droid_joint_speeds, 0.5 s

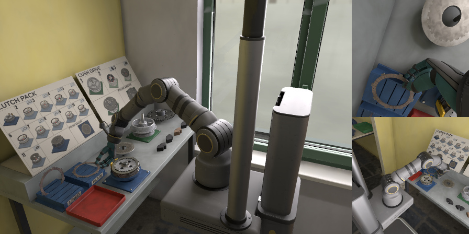R joints 21 58 10 75 27 46 78, 593 -7 35, 34 84 -42, -16 -39 -91, 9, tips 13 29 105, 20 50 106, 6 51 105. Torso joints 567. Base. Camera -182 780 744, 40 -81 -42, -90 -43 -2

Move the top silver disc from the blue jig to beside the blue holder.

[-0.01, -0.24, -0.12, 0.09, -0.16, 0.19, -0.01, 0.84, 0.000, 0.000, 0.000, 0.000, 0.000, 0.000, 0.000, 0.000, 0.000, 0.000, 0.000, 0.000, 0.000]
